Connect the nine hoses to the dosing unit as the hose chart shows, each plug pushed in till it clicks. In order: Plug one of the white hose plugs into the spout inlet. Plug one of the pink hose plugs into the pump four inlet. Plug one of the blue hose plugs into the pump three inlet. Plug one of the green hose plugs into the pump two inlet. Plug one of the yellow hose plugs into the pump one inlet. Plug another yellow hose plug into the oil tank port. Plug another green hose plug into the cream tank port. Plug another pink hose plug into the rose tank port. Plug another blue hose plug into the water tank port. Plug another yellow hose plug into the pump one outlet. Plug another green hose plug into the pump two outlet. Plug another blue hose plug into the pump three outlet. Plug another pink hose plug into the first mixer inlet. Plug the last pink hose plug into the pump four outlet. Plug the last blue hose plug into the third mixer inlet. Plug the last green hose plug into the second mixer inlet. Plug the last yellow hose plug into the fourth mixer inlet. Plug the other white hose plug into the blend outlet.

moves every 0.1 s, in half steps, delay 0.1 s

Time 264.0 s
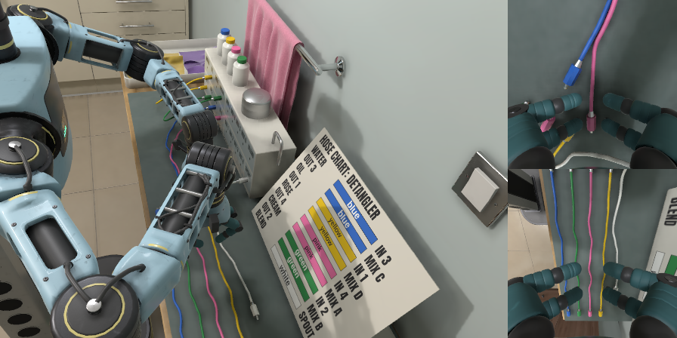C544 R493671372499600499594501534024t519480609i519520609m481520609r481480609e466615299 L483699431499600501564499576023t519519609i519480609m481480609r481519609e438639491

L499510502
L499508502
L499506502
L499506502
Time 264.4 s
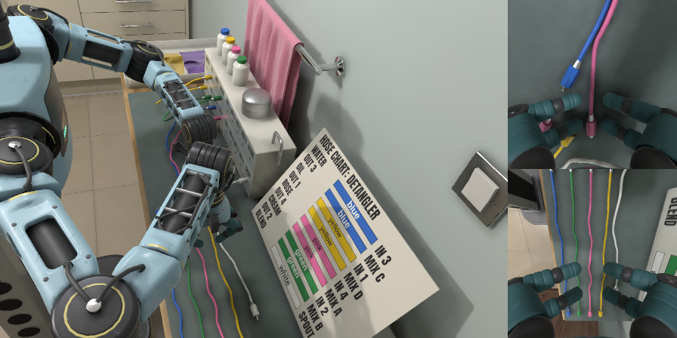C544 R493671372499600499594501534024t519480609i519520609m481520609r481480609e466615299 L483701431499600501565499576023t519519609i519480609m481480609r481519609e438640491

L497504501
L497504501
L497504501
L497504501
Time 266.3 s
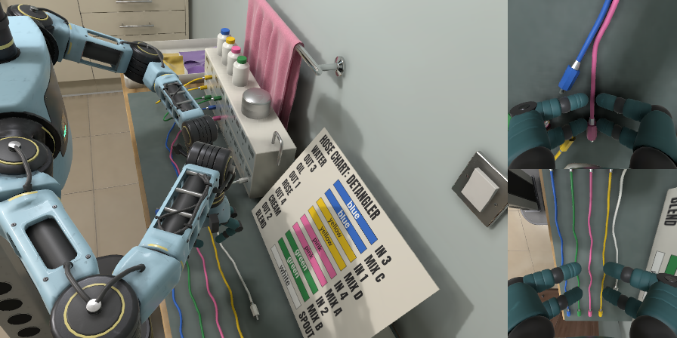C544 R493671372499600499594501534024t519480609i519520609m481520609r481480609e466615299 L483702431499600501565499576006t519511609i519488609m481486609r481513609e437640491

Lt500495500i500505500
Lt500495500i500505500
Lt500495500i500505500
Lt500499499i500501499r500499500
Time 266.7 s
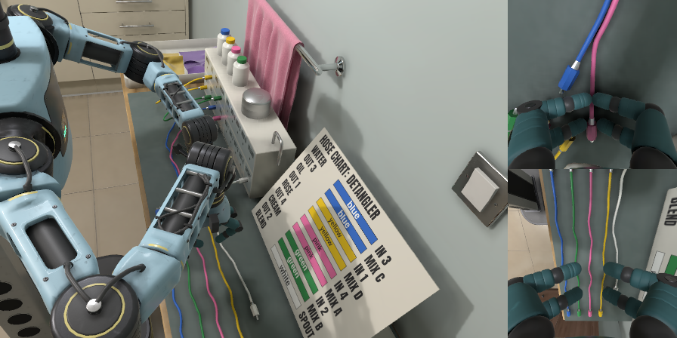C544 R493671372499600499594501534024t519480609i519520609m481520609r481480609e466615299 L483702431499600501565499576000t519507610i519492610m481485609r481514609e437640491

Lt500497497i500504497m500504498r500496498
Li500506495m500506497r500494497
Lt500496497i500506496
Lm500504498
hold
L496502503
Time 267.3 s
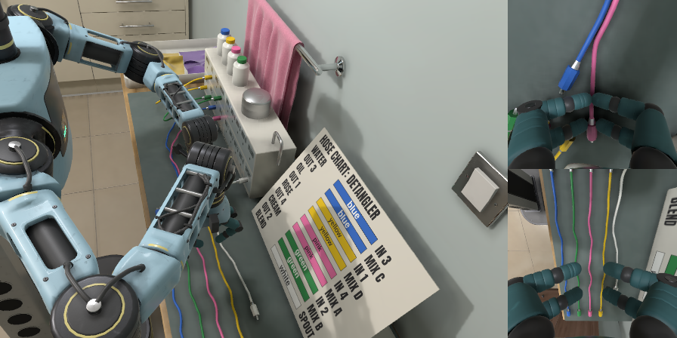C544 R493671372499600499594501534024t519480609i519520609m481520609r481480609e466615299 L483702431499600501565499576000t519507610i519492610m481487608r481512609e437640491

hold
hold
L497492501
L496484503
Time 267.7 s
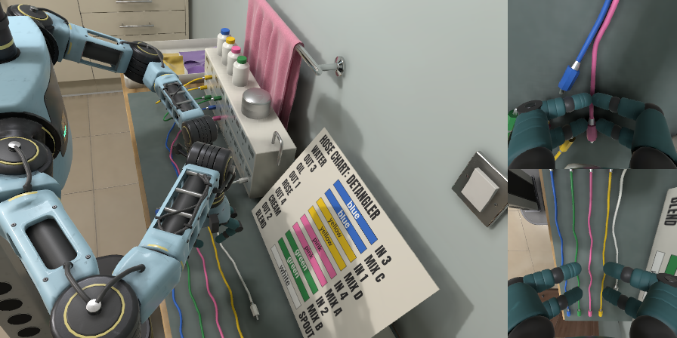C544 R493671372499600499594501534024t519480609i519520609m481520609r481480609e466615299 L483702431499600501565499576000t519506610i519492610m481487608r481512609e437640491

L496474503
L496468505
L492464507
L492460512500498500500
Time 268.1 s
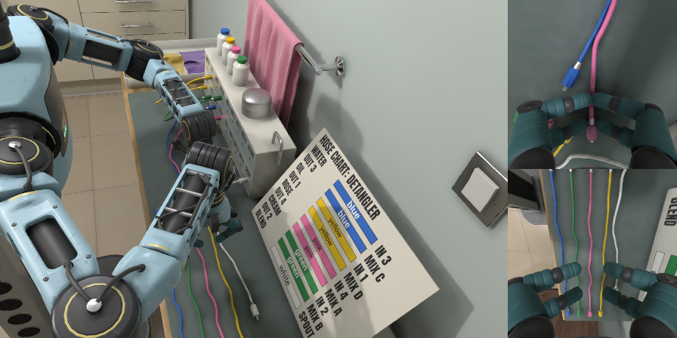C544 R493671372499600499594501534024t519480609i519520609m481520609r481480609e466615299 L483698431499600501565499576000t519506610i519492610m481487609r481512609e438639492

L489452519498494499500
L486446529498490499500
L477438544497484501500
L472432560497478501500
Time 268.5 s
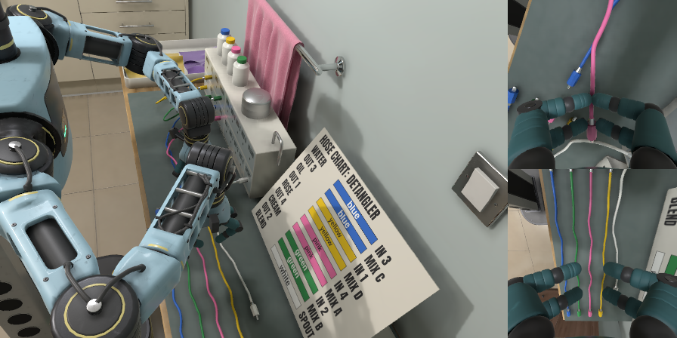C544 R493671372499600499594501534024t519480609i519520609m481520609r481480609e466615299 L481690435500600500562500579000t519506610i519492610m481487609r481512609e437636496

L466428575499472502500
L461430586500468500500
L460438594500464500500
L459448596500462500500
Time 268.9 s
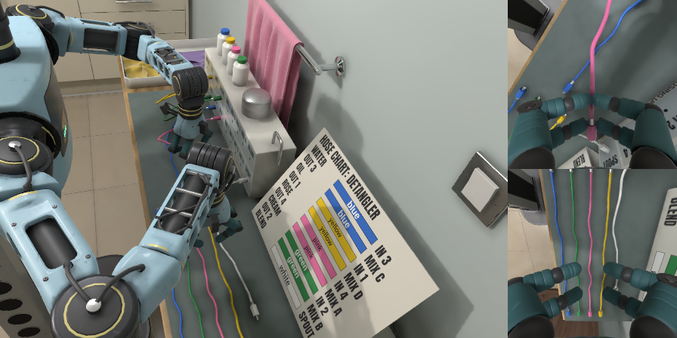C544 R493671372499600499594501534024t519480609i519520609m481520609r481480609e466615299 L475678447501600499548500588000t519506610i519492610m481487609r481512609e431633506

L461460599499460502500
L463470604501458503500
L463478609501456503500
L463482611501454503500
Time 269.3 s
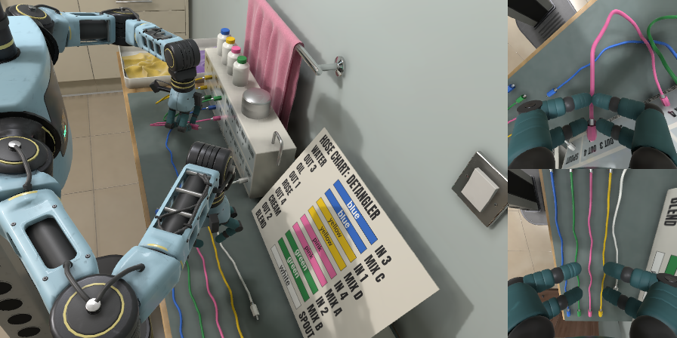C544 R493671372499600499594501534024t519480609i519520609m481520609r481480609e466615299 L469671465501600499526501597000t519506610i519492610m481487609r481512609e419629518

L465486610501454503500e414474545
L469490607501454503500
L474496601502456501500
L480504592502460501500
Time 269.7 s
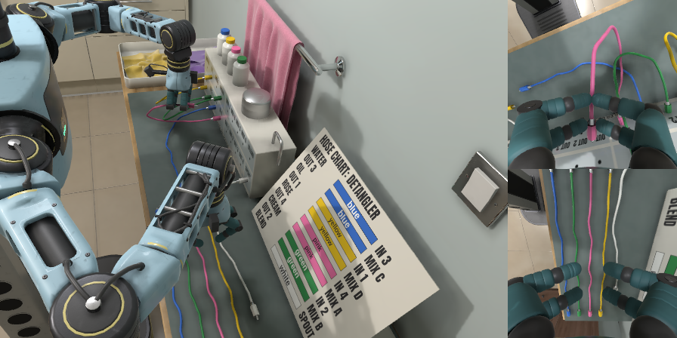C544 R493671372499600499594501534024t519480609i519520609m481520609r481480609e466615299 L464669483500600499499501600000t519506610i519492610m481487609r481512609e404625526

L493512590502462501500
L502522588500464500500
L513524579500468500500
L518520569500474500500
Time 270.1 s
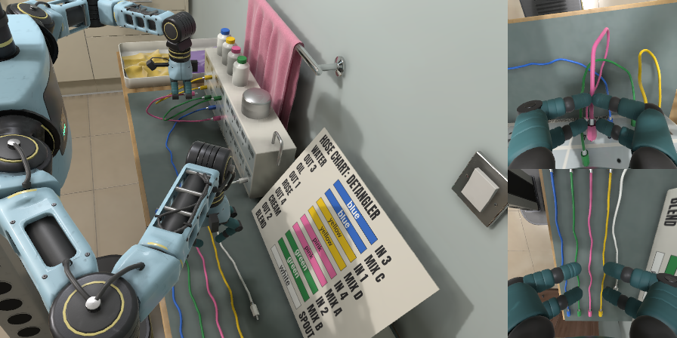C544 R493671372499600499594501534024t519480609i519520609m481520609r481480609e466615299 L463671499500600499476501597000t519506610i519492610m481487609r481512609e394623529

L524514551503484499500
L527508535503490499500
L530504521
L529500514
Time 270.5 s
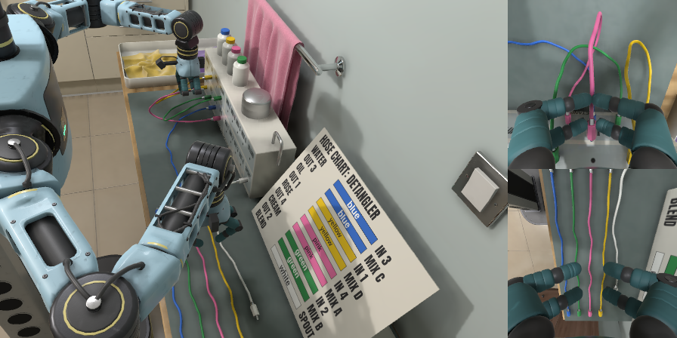C544 R493671372499600499594501534024t519480609i519520609m481520609r481480609e466615299 L467674508500600499467501594000t519506610i519492610m481487609r481512609e394624529

L529498509
L527498508
hold
L508498502
